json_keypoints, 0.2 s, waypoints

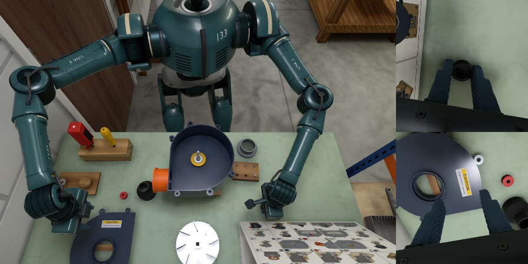R 531 -430 922, 0 0 -100, -98 19 0, 46. L 576 151 774, 0 0 -100, -98 18 0, 25. Base. Camera 704 -116 1635, -49 8 -87, 18 98 -1
{"right": {"points": [530.7, -429.7, 1041.7, 562.9, -435.9, 921.7, 498.3, -423.6, 921.8]}, "left": {"points": [576.3, 151.1, 894.0, 554.0, 155.4, 774.1, 598.2, 147.5, 774.0]}, "base": [0.0, 0.0, 0.000]}

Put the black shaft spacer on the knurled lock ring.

{"left": {"points": [576.6, 151.5, 895.5, 559.7, 154.8, 775.6, 593.1, 148.8, 775.5]}, "base": [0.1, 0.0, 0.000]}
